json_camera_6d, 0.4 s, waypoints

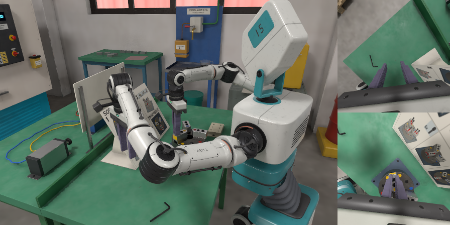R 36 89 1132, 2 91 42, -33 -39 86, 11. L -147 139 884, 2 90 43, -63 -32 71, 50. Base. Camera 697, -2 -91 -42
{"right": {"position": [0.036, 0.089, 1.132], "rotation": [-0.942, 0.161, -0.293, -0.334, -0.392, 0.857], "gripper": 0.011}, "left": {"position": [-0.147, 0.139, 0.884], "rotation": [-0.779, 0.282, -0.560, -0.627, -0.319, 0.711], "gripper": 0.050}, "base": [0.000, 0.000, 0.000]}

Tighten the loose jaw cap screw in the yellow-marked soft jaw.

{"right": {"position": [0.036, 0.086, 1.137], "rotation": [-0.941, -0.124, 0.316, 0.339, -0.404, 0.850], "gripper": 0.022}, "left": {"position": [-0.148, 0.139, 0.885], "rotation": [-0.779, 0.281, -0.560, -0.626, -0.320, 0.711], "gripper": 0.050}, "base": [0.000, 0.000, 0.000]}
